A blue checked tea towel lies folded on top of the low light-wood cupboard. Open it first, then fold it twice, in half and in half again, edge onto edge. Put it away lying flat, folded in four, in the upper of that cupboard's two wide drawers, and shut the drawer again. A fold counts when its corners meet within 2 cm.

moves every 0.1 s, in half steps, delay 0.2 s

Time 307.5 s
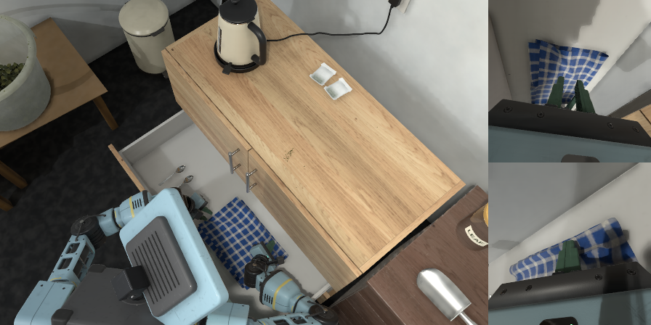C566 R518940356535563569553548430000e552870273 L456916377546589500567465566023e359869349

R501504499 L508538506502504534527
L510536507502506537500
L507534504502506534509
L506530503502504526500
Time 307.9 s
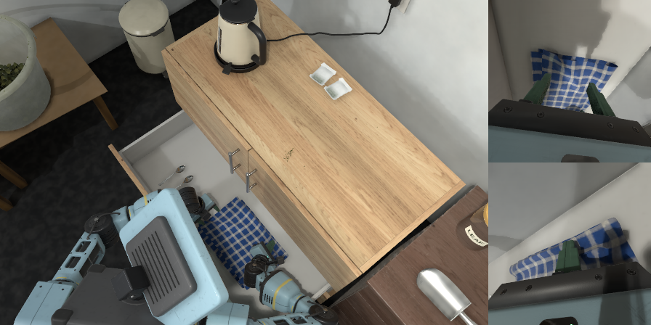C566 R518940356535563569553548430000e552870273 L458924379525597499575481563072e371866350

L506528503501502518500
L506528503501500513500
L504528502503500509500
L501530501501500507500
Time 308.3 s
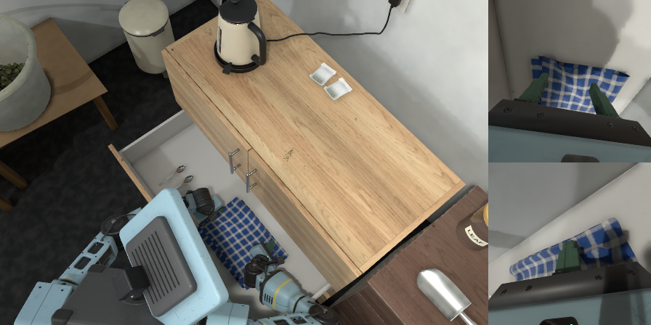C566 R518940356535563569553548430000e552870273 L459930379507600499579495561077e386863347

L503530500500500506500
L501528499500500506500
L500526500500500506500
hold
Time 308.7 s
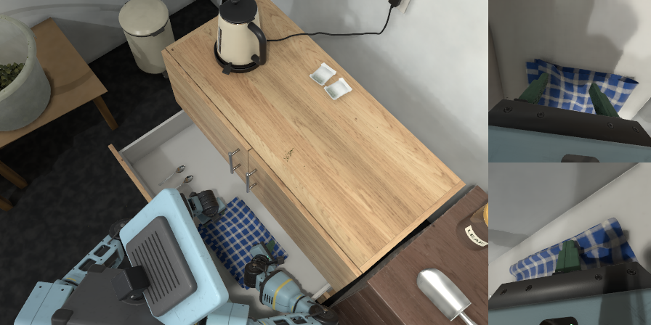C566 R518940356535563569553548430000e552870273 L460937379502600500579499561077e393863343

L501504501
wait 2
L500500500
L500504500
L500508500
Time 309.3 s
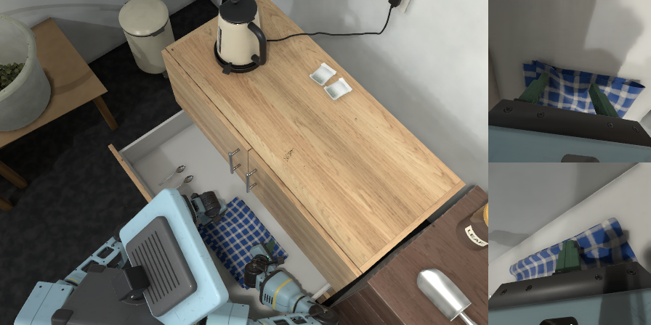C566 R518940356535563569553548430000e552870273 L460939380500600500580500561077e397863341

L500508500
L500506500
hold
hold
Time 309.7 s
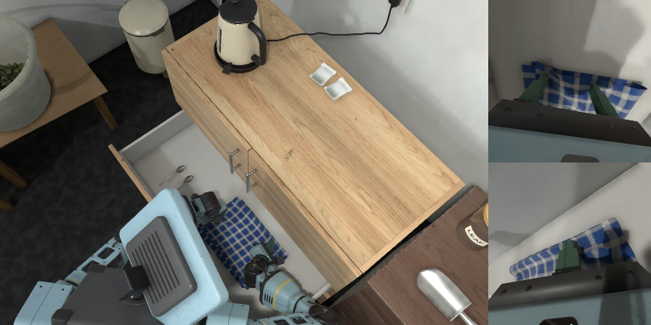C566 R518940356535563569553548430000e552870273 L460940380500600500580500561077e397863340

L500500500
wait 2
L499498501
L497494503
L496496504
L496500504
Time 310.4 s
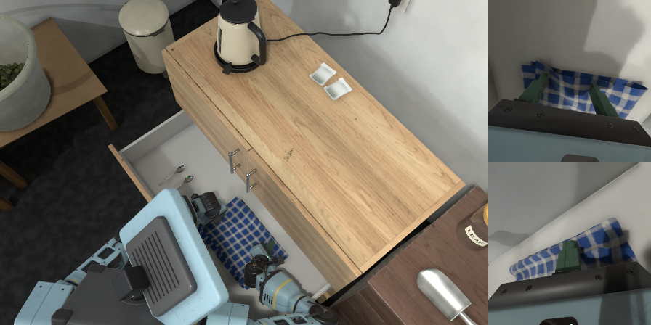C566 R518940356535563569553548430000e552870273 L460940380500600500580500561077e397864340

L497504503
L499508501
hold
hold
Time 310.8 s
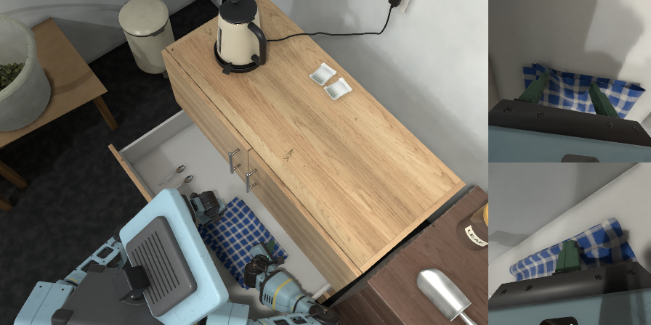C566 R518940356535563569553548430000e552870273 L459940380500600500579500561077e397863341

hold
L500502500
L500504500
L500504500
L500504500
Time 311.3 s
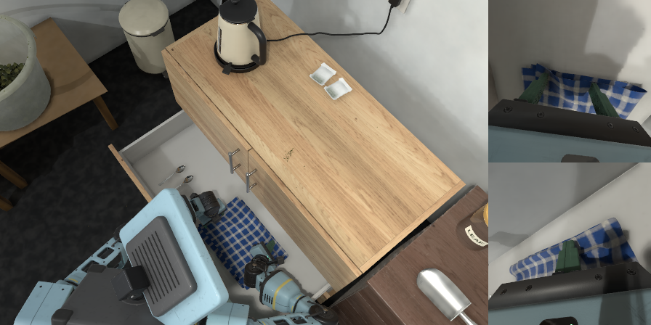C566 R518940356535563569553548430000e552870273 L459941380500600500579500561077e397864340

hold
hold
hold
L500502500
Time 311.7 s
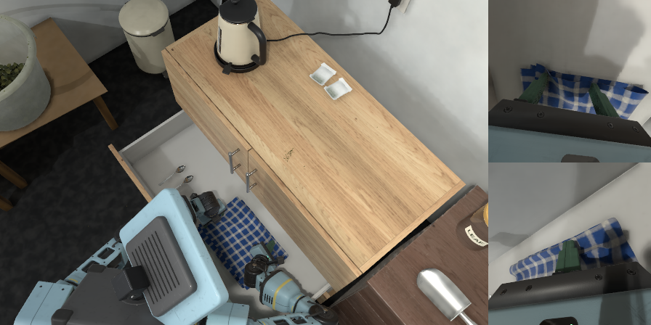C566 R518940356535563569553548430000e552870273 L459942380500600500580500561077e397864340

L499504499500500500504
hold
L496502498500500500507
L494502497
L494504497500500500504
hold
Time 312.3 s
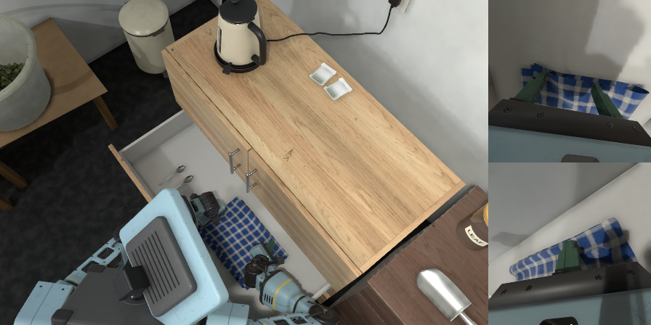C566 R518940356535563569553548430000e552870273 L459942380500600500580500561085e396864340

L497502497500500500504
L496502496
L494504497
hold
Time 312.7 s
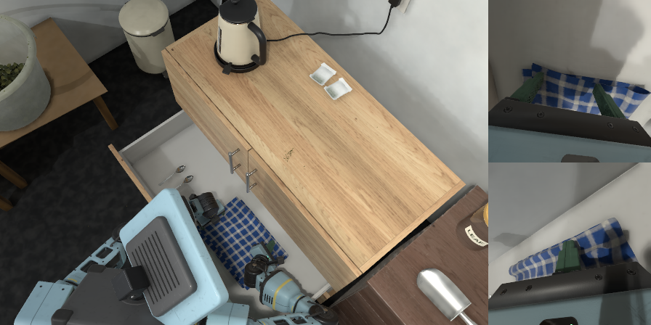C566 R518940356535563569553548430000e552870273 L458942380500600500580500561092e395865341

hold
hold
L499486499
L497474497503500500516
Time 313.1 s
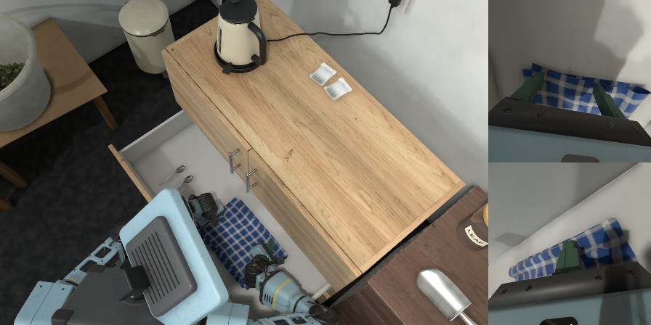C566 R518940356535563569553548430000e552870273 L457942379501600500580500561092e394865341

L495476494506500495500
L492488488507500490512
L491502487506500492500
L495512489503500494500
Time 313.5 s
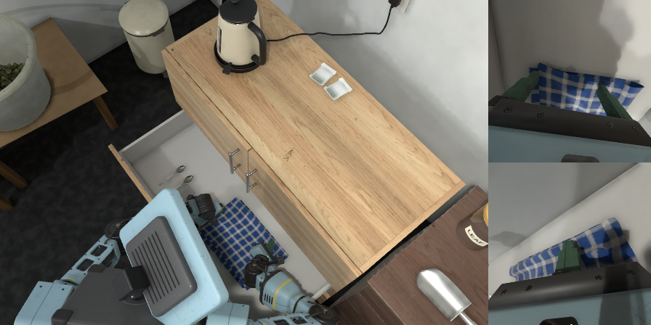C566 R518940356535563569553548430000e552870273 L457938378502600502580497561108e388866344

L497510494
hold
hold
L500502500
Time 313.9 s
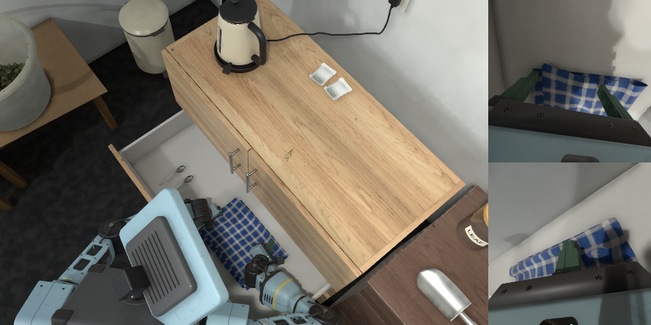C566 R518940356535563569553548430000e552870273 L455939376506600505579492560110e382869345

L500504500
L499508501
L499508501
L500508503
L501506501
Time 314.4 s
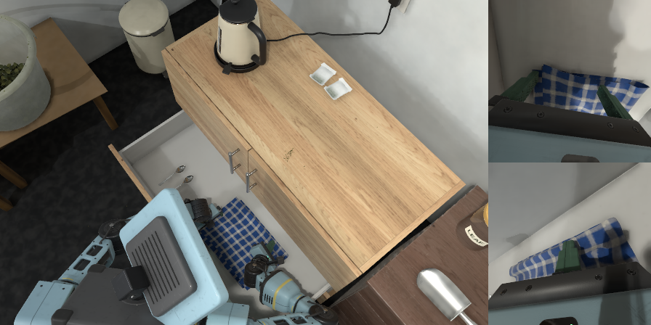C566 R518940356535563569553548430000e552870273 L455940376506600505579492561110e382869345

L500506500
hold
L500504500
L500504503
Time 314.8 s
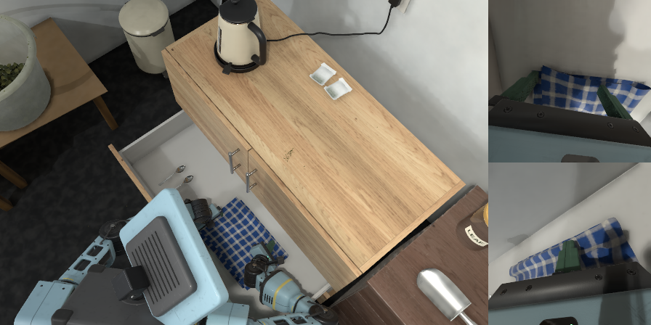C566 R518940356535563569553548430000e552870273 L455941376506600505579492560110e383869344

L497504506
L498504507
R501506499 L497502508
L497502508
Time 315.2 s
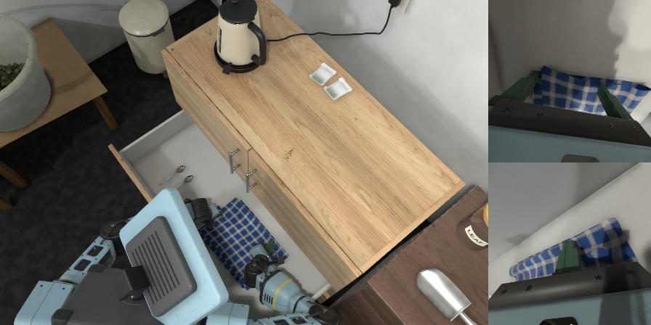C566 R518940356535563569553548430000e552870273 L455941377506600505579492561110e383869344

R501504499 L497504508
L498502507
L498502507
hold
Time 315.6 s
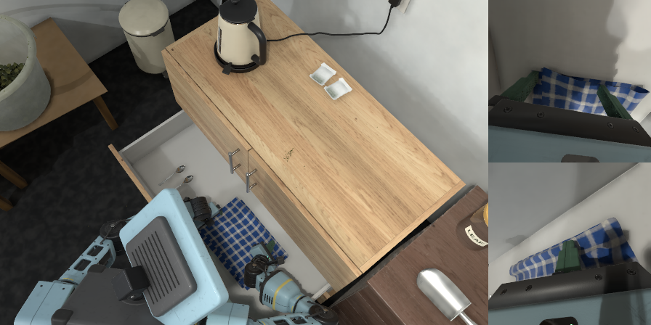C566 R518940356535563569553548430000e552870273 L454941378506600505579492561110e383869344

L500502503
hold
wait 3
R493484498499498501500 L501490501
R484464498496496501500 L500480503501500499500
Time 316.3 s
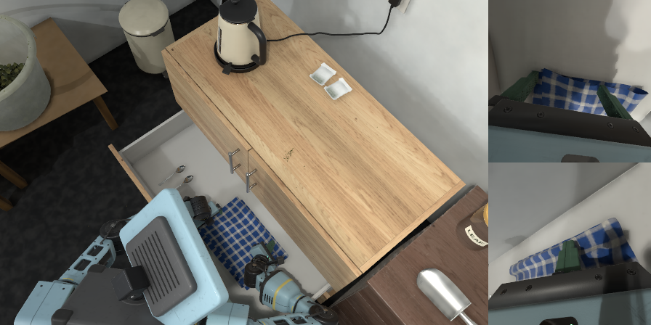C566 R518940356535563569553548430000e552870273 L454941379506600505579492561110e383869344

R480454505494492500500 L497476503
R478462509493488496500 L492480500501500499492
R478476515493480487500 L493486498
R480488516494474481500 L496494498500500500486
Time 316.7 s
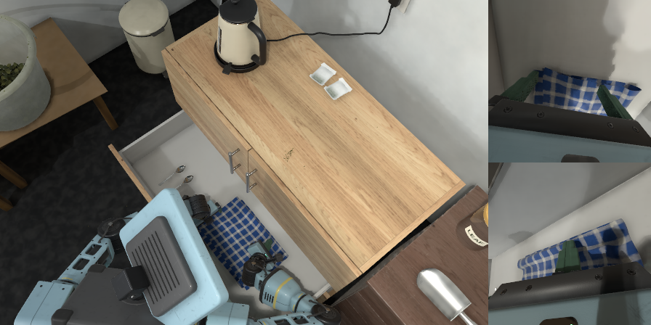C566 R516933356532565569556546431000e553867273 L454938379507600505579491561110e381868346

R481494518494470479500 L497498500
R481496521492470477500 L494498500499500501495
R479496522491470478500 L494496500
R478496521492470480500 L496496498499500501494
